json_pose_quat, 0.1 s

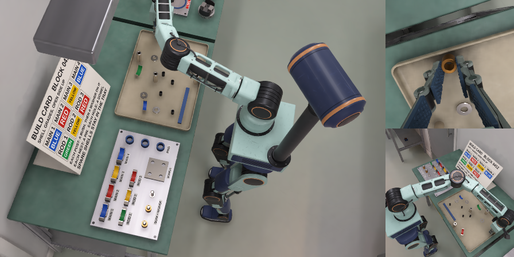R 506 -398 40, 0 0 -100, -100 1 0, 23. Base. Camera 256 789 1641, 0 -43 -90, -97 -21 10
{"arm": {"position": [0.506, -0.398, 0.040], "rotation": [0.001, -0.702, 0.712, 0.000], "gripper": 0.023}, "base": [0.000, 0.000, 0.000]}

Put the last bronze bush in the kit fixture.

{"arm": {"position": [0.507, -0.398, 0.058], "gripper": 0.000}}
